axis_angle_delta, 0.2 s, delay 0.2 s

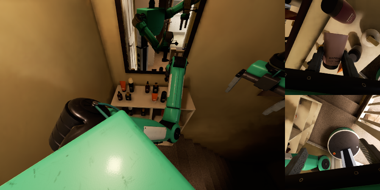R 543 -5 408, 5 1 -100, -16 -99 -2, 110. L 661 394 216, 30 37 -88, -30 -84 -46, 37. Camera 110 61 672, 46 53 -72, 75 -66 0

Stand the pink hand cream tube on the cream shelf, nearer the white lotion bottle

right position: 0.0 0.0 0.0
left position: 6.7 -6.9 1.0; rotation: -0.19 -0.55 0.82 16.9; gripper: 2.8
